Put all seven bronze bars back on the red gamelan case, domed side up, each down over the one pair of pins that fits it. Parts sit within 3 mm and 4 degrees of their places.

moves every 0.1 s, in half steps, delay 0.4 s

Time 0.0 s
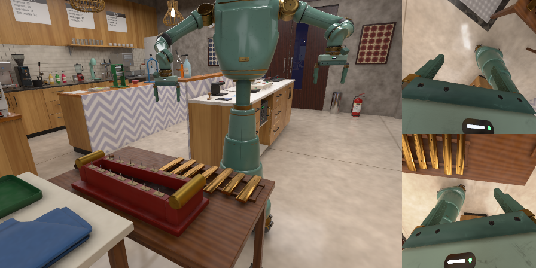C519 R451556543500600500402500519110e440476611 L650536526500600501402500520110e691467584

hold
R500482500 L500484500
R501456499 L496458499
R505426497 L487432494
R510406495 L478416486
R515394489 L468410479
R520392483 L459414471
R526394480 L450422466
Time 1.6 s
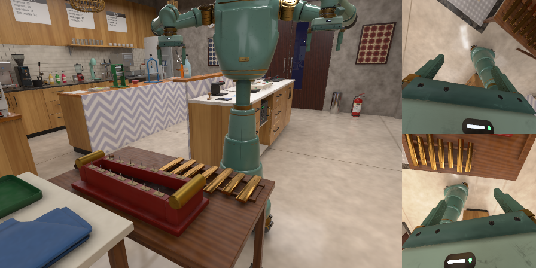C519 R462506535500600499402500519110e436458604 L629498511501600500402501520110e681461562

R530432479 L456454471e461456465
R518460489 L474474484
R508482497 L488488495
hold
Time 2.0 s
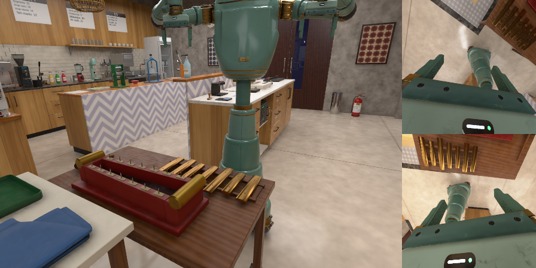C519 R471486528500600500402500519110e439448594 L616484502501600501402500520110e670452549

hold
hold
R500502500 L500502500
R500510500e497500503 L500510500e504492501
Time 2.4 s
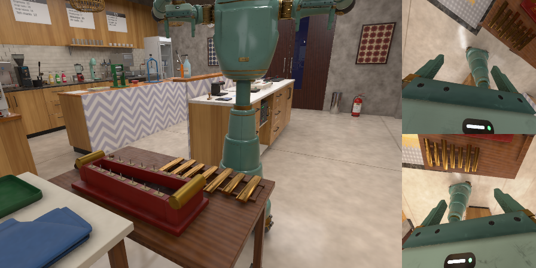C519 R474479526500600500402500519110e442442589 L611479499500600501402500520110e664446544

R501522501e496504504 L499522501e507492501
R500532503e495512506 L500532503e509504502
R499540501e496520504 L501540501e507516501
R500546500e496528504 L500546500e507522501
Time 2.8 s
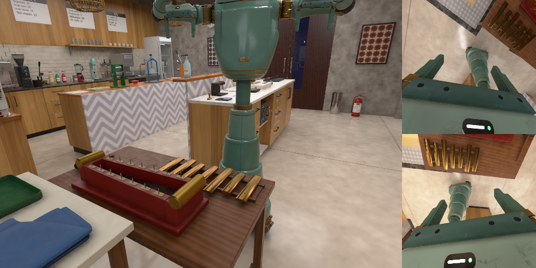C519 R474479526500600500402500519110e442442589 L611480499500600500402500520110e664446544

R500550500e497534503 L500548500e506528500
R500548500e497536503 L500546500e503534500
R499540501e499534501 L501540501e501534499
R500534503e499532501 L500536503e501530499
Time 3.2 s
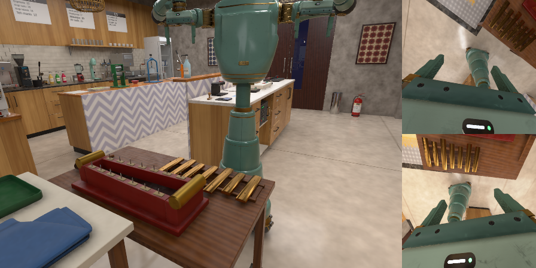C519 R474489526500600500402500519110e441446589 L611489499500600500402500520110e666448544

R501534501e499530501 L499534501e501526499
R501536501e497530500 L500536500e501528499
R500542500e497534500 L500540500e501534499
R500544500e497540500 L501544501e501538499
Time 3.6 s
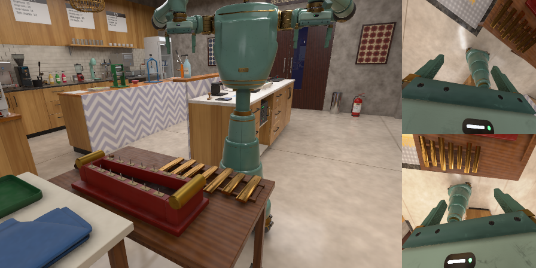C519 R474498526500600500402500519110e440454590 L611498499500600500402500520110e667455544

R500540500e497536500 L501540501e501534499
R500538500e497534500 L500538503e501532499
R500536503e497534500 L499536501e500532497
R500536503e497534500 L499536501e500532497
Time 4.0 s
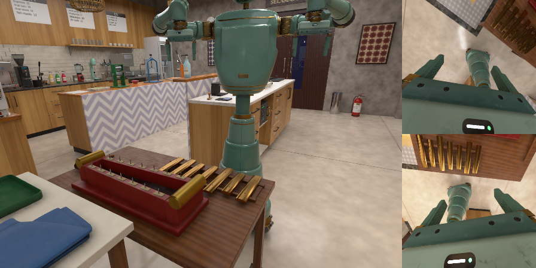C519 R474505526500600500402500519110e440459590 L611505499500600500402500520110e667460544

R500532500e499528499 L500532500e500528497
R500528500e499526499 L501528501e500524497
R501528501e497526500 L501530501e500526497
R501530501e497526500 L499530501e503524497
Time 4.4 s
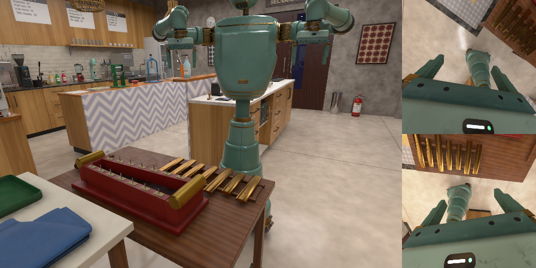C519 R474513526500600500402500519110e439466589 L611514499500600500402500520110e667467544

R500538500e496534499 L500538500e501532496
R499544501e496540499 L501544501e503538497
R500542500e496540499 L500542500e503538497
R501536501e496536499 L500536503e501534496
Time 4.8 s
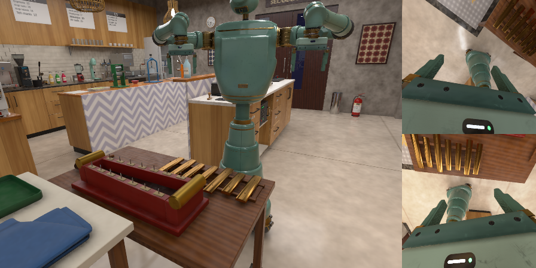C519 R474520526500600500402500519110e439472589 L611520499500600500402500520110e668473544

R500528503e496530499 L500528503e501530496
R500518503 L500518503
hold
hold
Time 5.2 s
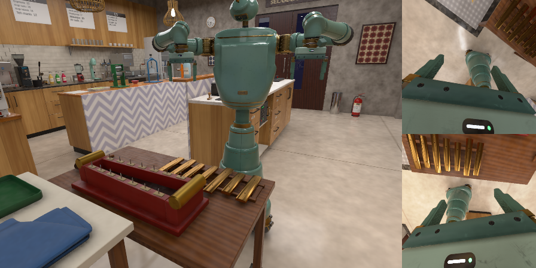C519 R474529526500600500402500519110e438480589 L611529499500600500402500520110e668480543

hold
hold
hold
R500502500 L500504500
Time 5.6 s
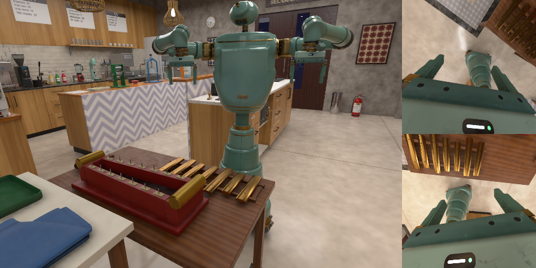C519 R474532526500600500402500519110e438484589 L611532499500600500402500520110e669484543

R500510500e500506500 L500510500e501506499
R500522500e497516500 L500520500e500514497
R500532500e496530499 L500532500e500524497
R500540500e496534499 L500542500501500499500e501532496
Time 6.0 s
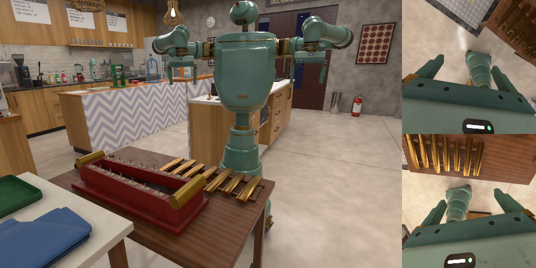C519 R474532526500600500402500519110e438484589 L611532499500600500402500520110e669485543

R500550500e494540497 L501550501e503540494
R499554501e494546497 L501554501e504546496
R500540500e494540497 L500540500e504538496
R501538501e496540496 L500538500e504540496
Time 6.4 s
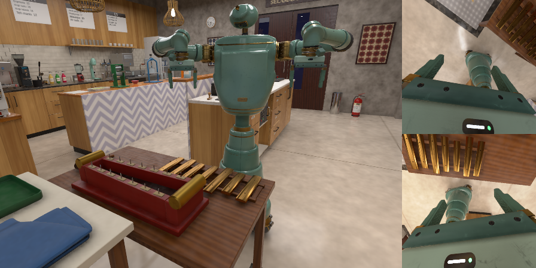C519 R474537526500600500402500519110e437487589 L611538499501600500402500520110e669487543

R501538501e496540496 L500538500e503540494
R500536500e496536496 L500538500e504536496
R500538500e496538496 L500540500e505536494
R500544500501500499500e494544495 L500542500e504544493
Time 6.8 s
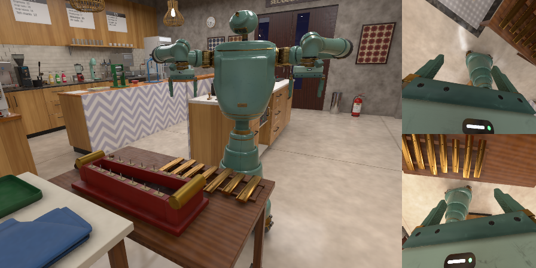C519 R474548526500600500402500519110e436496588 L611548499501600501402501520110e669496542

R500550500e494548495 L499548501e504550493
R499542501e493540496 L500540500e505542494
R500538503e493540496 L501538501e505538494
R500540503e494544495 L501542501e504542493
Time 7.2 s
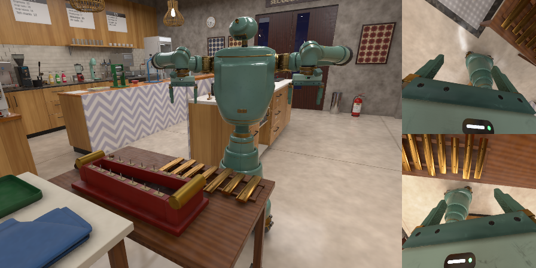C519 R474557526501600500402501519110e435507587 L611558499501600501402501520110e670507540

R500540500e494542495 L500542500e504542493
R500540500e494540495 L499538501e504540493
R500538500e494540495 L500538503e504540493
R500538500e494538495 L501538501e505538494
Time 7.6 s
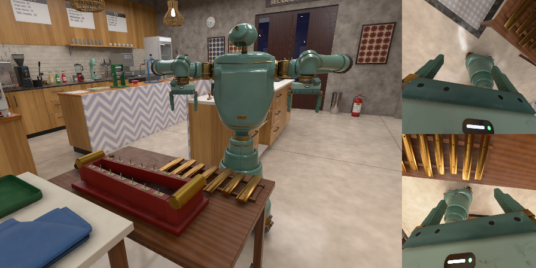C519 R474565526501600500402501519110e434513586 L611566499501600501402501520110e671513539

R501536501e494538495 L501536501e504538493
R500538503e493542496 L500538503e504540493
R500532503e493536496 L499534501e504536493
R500532503e494536495 L500532500e504536493
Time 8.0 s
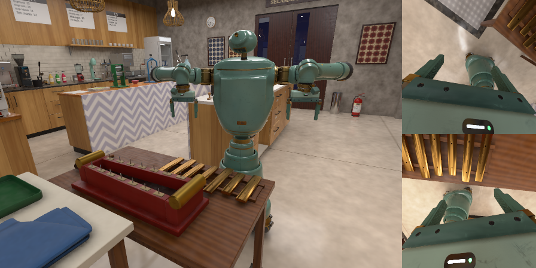C519 R474574525501600500402501519110e433522585 L611574499501600501402501520110e672522538

R501530501e494534495 L501528501e505534494
R501522501499500501500e494530495 L500520503e505528494
L500510503
L500502503
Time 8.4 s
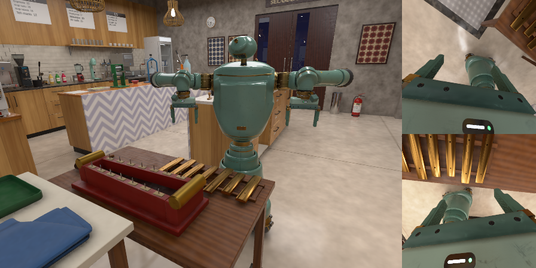C519 R474581526501600500402501519110e431530585 L611582499501600501402501520110e673530536

hold
hold
hold
hold
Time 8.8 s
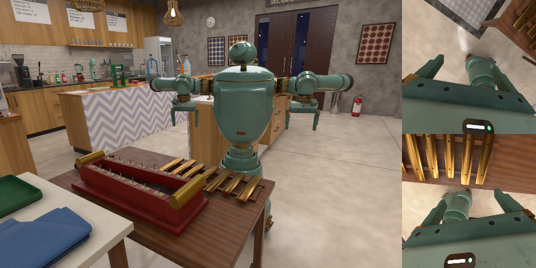C519 R474585526500600500402500519110e430536584 L611585499501600501402501520110e674536535

B501500500
B503500500
B506499500
B509499500
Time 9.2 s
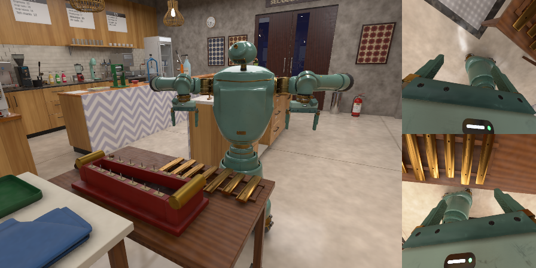C519 R474585526500600500402500519110e430536584 L611585499501600501402501520110e674535535

B512499500
B514499500
B517498501
B519498501
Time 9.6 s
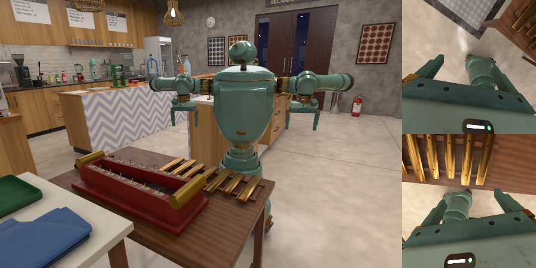C519 R473585524500600500402500519110e430536583 L611585497501600501402501520110e673535534

B521498500
B522498500
B524497501
B525497501
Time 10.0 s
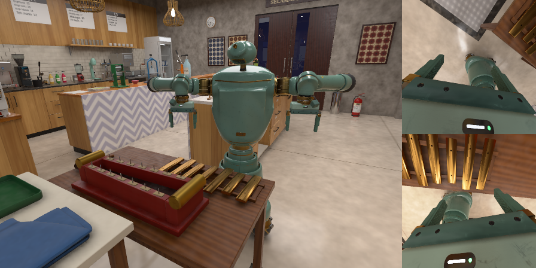C519 R472585518500600500402500519110e428536577 L609585491501600501402501519110e672535529

B526497500
B526497500
B526498501
B525498501
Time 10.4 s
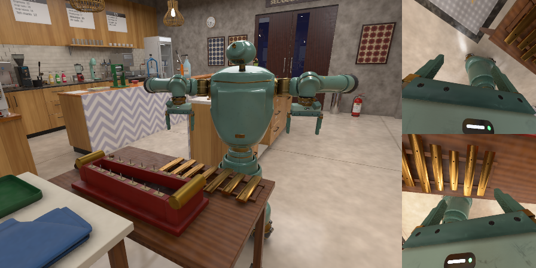C519 R469585509500600500402500519110e425536568 L606585482501600501402501519110e669535520

B524497500
B523497500
B521498500
B519498500
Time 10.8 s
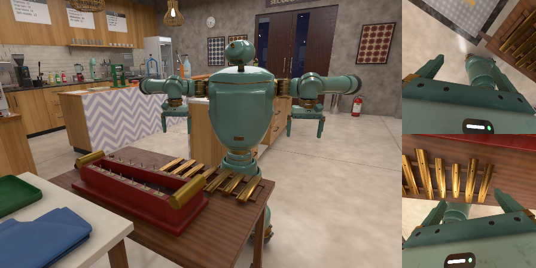C519 R466585498500600500402500519110e422536557 L603585472501600501402501519110e666535509

B517498501
B515499501
B513499500
B510499500
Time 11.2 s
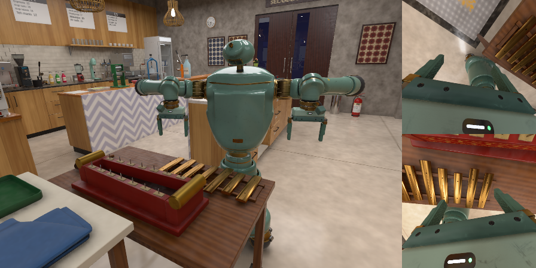C519 R463585489500600500402500519110e419536548 L601585463501600501402501519110e663535500

B507499500
hold
hold
hold
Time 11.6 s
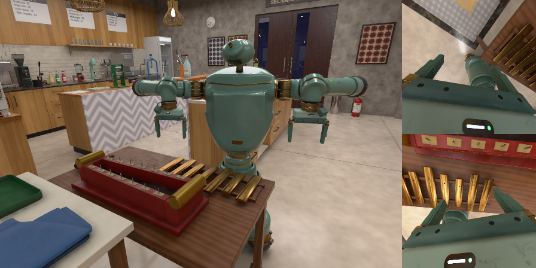C519 R462585483500600500402500519110e417536541 L599585457501600501402501519110e661535494

hold
hold
R516512515500508500460 L506500500
R534526528500514500460 L511498499
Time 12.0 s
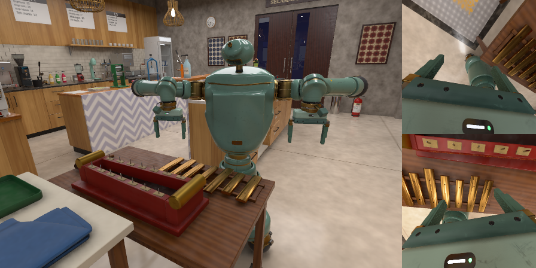C519 R461585482500600500402500519110e417536539 L599585456501600501402501519110e661535492

R547542537500516500460 L514498499
R555554541500518500477 L513498498
R552566541500518500500 L513500498
R547572537500518500500 L513500498
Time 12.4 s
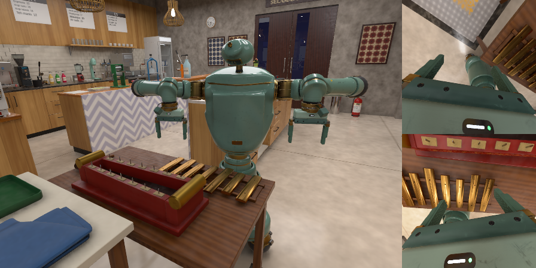C519 R463587484500600500403500522095e417536540 L599585456501600501402501519110e661535492

R541578532500518500500 L511500499
R536582529499516499500 L508498500
R527586524499516499500 L506498500
R519586517499516499500
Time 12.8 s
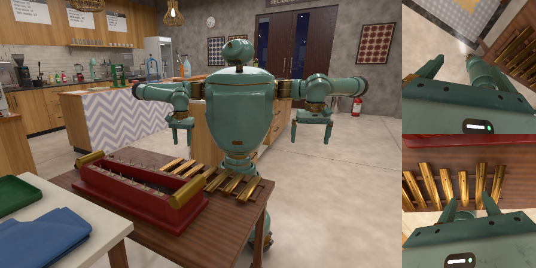C519 R474599492499600500406499535057e417539538 L602585455501600501402500519110e662536494

R513572512500514500500
R509552508500510500500
R504528504
R501510501499502499500
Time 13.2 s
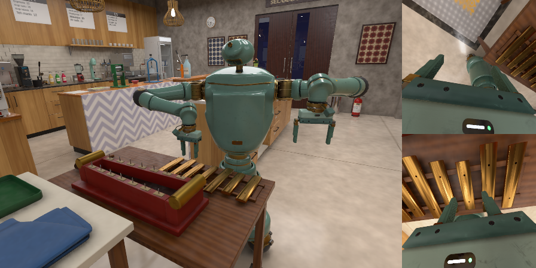C519 R481620498500600500412500548057e420550533 L604585455501600501402501519110e663536495

R500500500
hold
hold
hold
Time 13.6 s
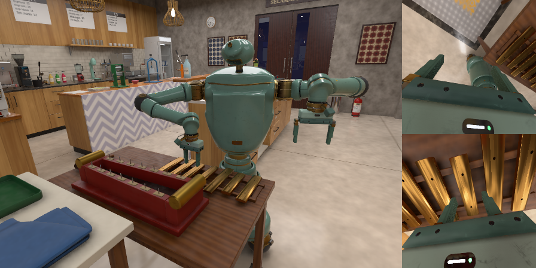C519 R483627498499600500414500552057e421554532 L604585455501600501402501519110e663536495

R501526499
R504552498500498500500
R503558500
R501548501
R500532503
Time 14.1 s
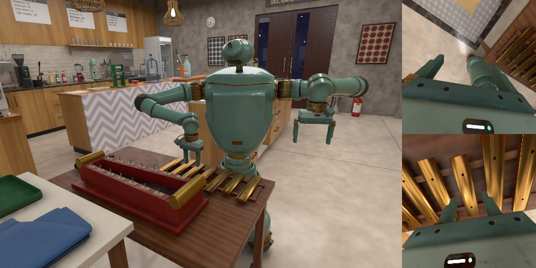C519 R483627498500600500415500552057e421554532 L604585455501600501402501519110e663536495

R499518501
R500506500
hold
hold
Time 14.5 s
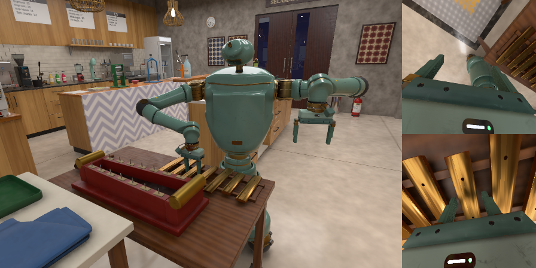C519 R483639498500600500414500551057e422560531 L604585455501600501402501519110e663536495

R499500501500500500460
R499500501500500500460
R501500501500500500460
R501498501
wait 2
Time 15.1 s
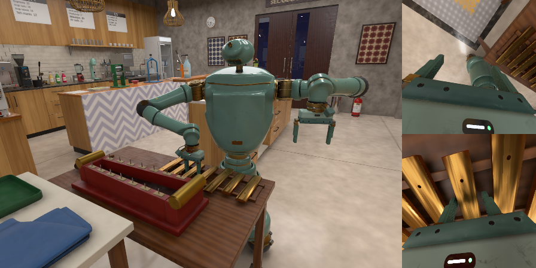C519 R483640498500600500414500551057e423562531 L604585455501600501402501519110e663536495

R500500500500500500460
R500500500500500500490
R500496500500500500490
R500478500500500500490
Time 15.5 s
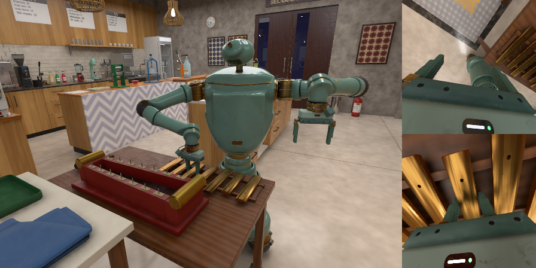C519 R483640498500600500414500551039e423562531 L604585455501600501402501519110e663536495

R500454500
R501428501
R501416501
R501438499
R501472499
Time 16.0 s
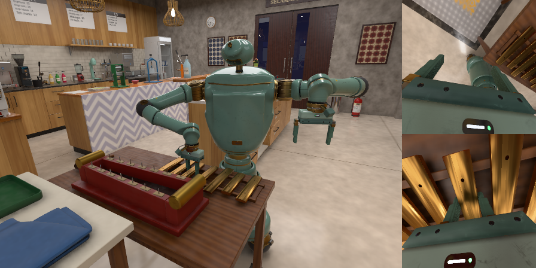C519 R483638498500600500414500551040e423561531 L603585454501600501402501519110e663536495

hold
hold
hold
hold
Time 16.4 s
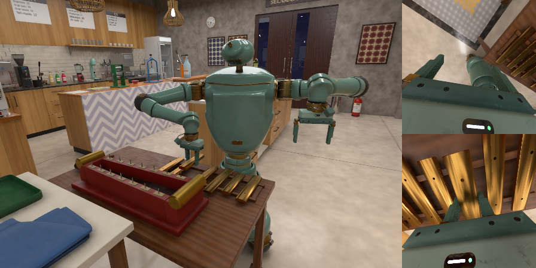C519 R483626498500600500414500551040e421554532 L604585455501600501402501519110e663536495

hold
R501492501
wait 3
R479474500
R453454498
R432436498
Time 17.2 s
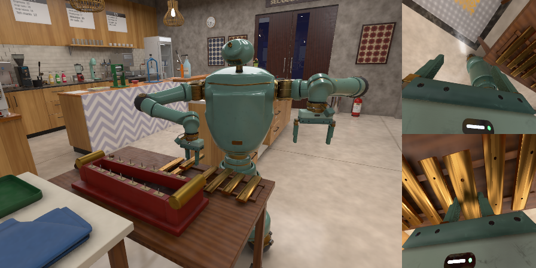C519 R483626498500600500414500551040e421554532 L604585455501600501402501519110e663536495

R419430497
R412428493
R408434492
R402446490
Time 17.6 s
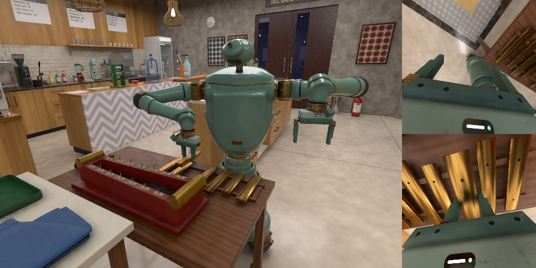C519 R477620498500600500414500551040e418551536 L604585455501600501402501519110e663536495

R396460487
R391474483
R389484483
R389490483
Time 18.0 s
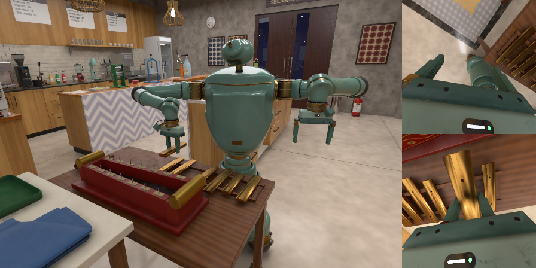C519 R456606496500600500414500551040e412545554 L604585455501600501402501519110e663536495

R390492482
R390492482
R390492482
R390492482499498501500
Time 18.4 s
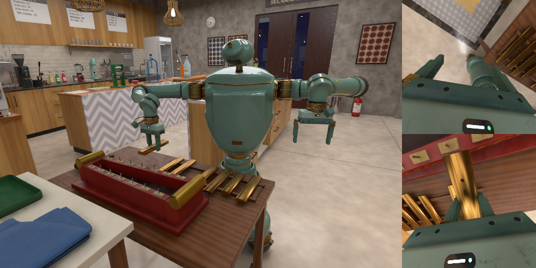C519 R436604493500600500414500551040e410545560 L603585455501600501402501519110e663536495

R388492481
R393492482
R393494482e508496459
R403496483e510496453
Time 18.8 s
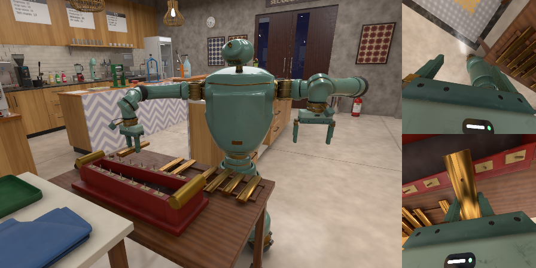C519 R413604489500600500414500551040e410545562 L603585455501600501402501519110e663536495

R417500485e512500451
R441506490
R460508494
R480502498
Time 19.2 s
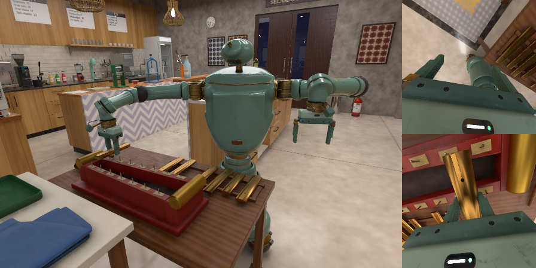C519 R388604484501600500413501550040e412545552 L603585455501600501402501519110e663536495

hold
hold
hold
R501500501
